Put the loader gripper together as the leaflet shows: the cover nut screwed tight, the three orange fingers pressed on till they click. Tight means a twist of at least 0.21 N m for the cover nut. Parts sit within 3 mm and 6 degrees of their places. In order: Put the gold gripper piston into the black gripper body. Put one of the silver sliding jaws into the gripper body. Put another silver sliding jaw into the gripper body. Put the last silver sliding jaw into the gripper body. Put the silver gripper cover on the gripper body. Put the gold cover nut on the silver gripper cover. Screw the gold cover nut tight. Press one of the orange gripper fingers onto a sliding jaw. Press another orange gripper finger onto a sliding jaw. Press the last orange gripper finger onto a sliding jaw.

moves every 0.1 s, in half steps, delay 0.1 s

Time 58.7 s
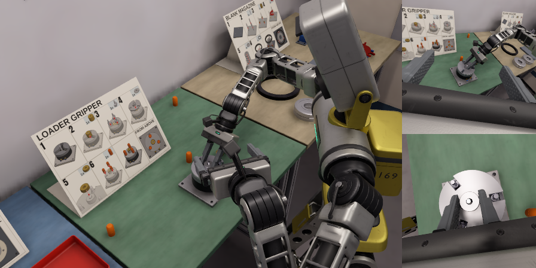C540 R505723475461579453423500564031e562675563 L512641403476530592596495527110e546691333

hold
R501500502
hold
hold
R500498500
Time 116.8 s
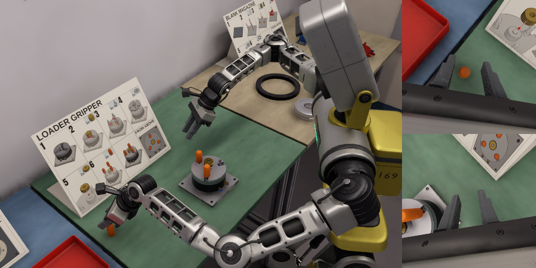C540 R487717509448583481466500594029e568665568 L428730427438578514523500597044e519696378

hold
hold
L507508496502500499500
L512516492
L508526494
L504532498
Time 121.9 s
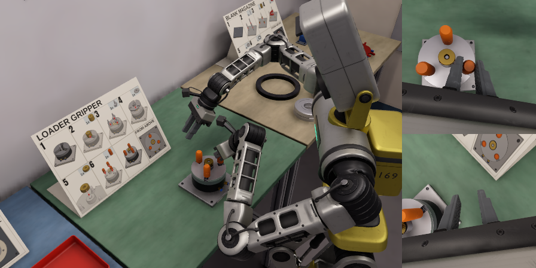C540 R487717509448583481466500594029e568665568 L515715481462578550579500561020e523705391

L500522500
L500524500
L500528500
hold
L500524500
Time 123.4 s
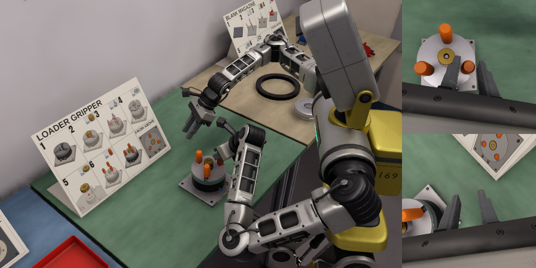C540 R487717509448583481466500594029e568664568 L515715481462578550579499561029e523705390

L500498500
L500484500e499498507
L500464500e492486515
L505448497e476458510
L511436490e469444505
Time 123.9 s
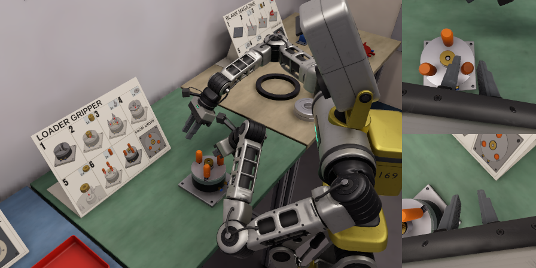C540 R487717509448583481466500594029e568664568 L515710481462578550579499561029e523704392

L516440483e470440497
L520452478500500500540e477446494
L522470478500500500540e484458486
L519486479500500500540e489466483
L512496487e494480488
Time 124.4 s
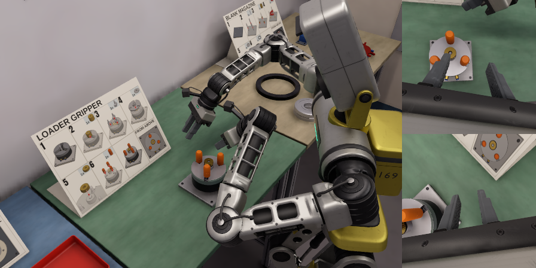C540 R487717509448583481466500594029e568664568 L520697476462578550579500561070e515690391

hold
L500500500
hold
hold
hold
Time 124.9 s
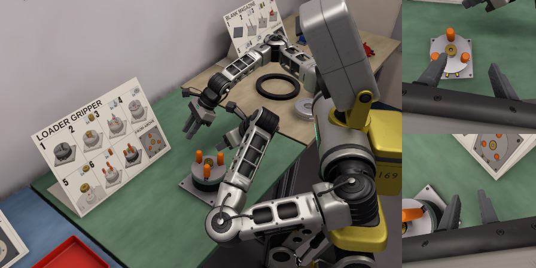C540 R487717509448583481466500594029e568664568 L521697475462578550579500561070e515687389

hold
hold
hold
hold
hold
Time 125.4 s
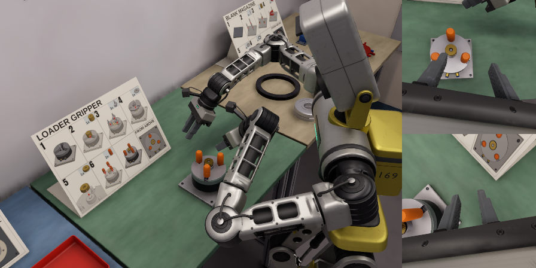C540 R487717509448583481466500594029e568664568 L521697475462578550579500561070e515687389

done
